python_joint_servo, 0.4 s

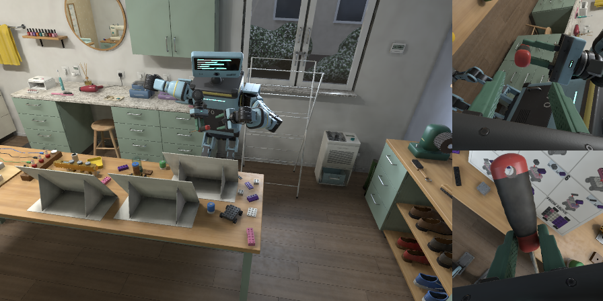R joints 139 23 -99 122 -99 71 -135, 437 -3 296, 48 21 -85, 77 -56 30, 26. L joints 103 36 -54 77 134 -96 9, 498 132 386, -37 -78 -50, -51 -27 81, 56. Torso joints 445. Base. Camera 1876 491 1057, -84 -19 -52, -24 97 3
right.servo_j([2.428, 0.394, -1.727, 2.128, -1.730, 1.240, -2.349])
right.gripper.move(0.026)
left.servo_j([1.799, 0.627, -0.943, 1.347, 2.335, -1.678, 0.149])
left.gripper.move(0.056)
torso.move(0.445)
base.move(0.000, 0.000, 0.000)

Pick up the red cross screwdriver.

right.servo_j([2.428, 0.396, -1.727, 2.128, -1.730, 1.239, -2.350])
right.gripper.move(0.000)
left.servo_j([1.799, 0.626, -0.944, 1.345, 2.334, -1.678, 0.149])
base.move(0.011, -0.024, 0.000)
